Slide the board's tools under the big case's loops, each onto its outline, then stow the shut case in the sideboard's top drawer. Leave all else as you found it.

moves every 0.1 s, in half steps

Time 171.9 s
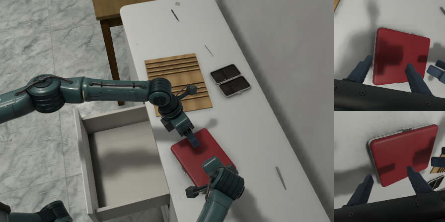C558 R536722337504589546443464574070e492672249 L519722366543589482539464415070e420672373

hold
R500500500
hold
hold
L501500502
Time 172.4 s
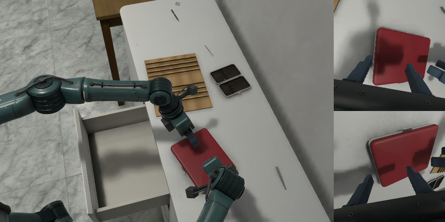C558 R536722337504589546443464574070e492672249 L519722366542589482539465415070e420672373

hold
hold
hold
R498516507499500498510 L503516497500500500510
R497530513 L506532492
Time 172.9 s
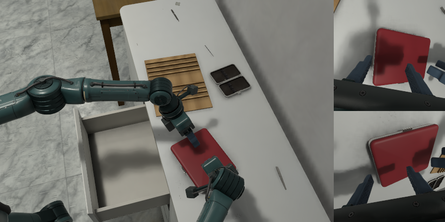C558 R536723337505589546443465574073e492672250 L519723366543589482538465415075e421672372

R496536514500500500500 L507536489
R496528511 L505528493
R495524507 L503524495
R495520507500500500482 L503522495500500500482
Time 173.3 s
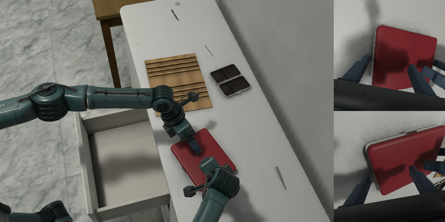C558 R535729339505589546443465574080e491675252 L520730364542589482539464415080e422675369

R495514507 L504512492
R494504508503500500500 L502504490499500498500
R492498509504498502500 L503498487497502497500
R483496517505496503500 L507496477495502497500
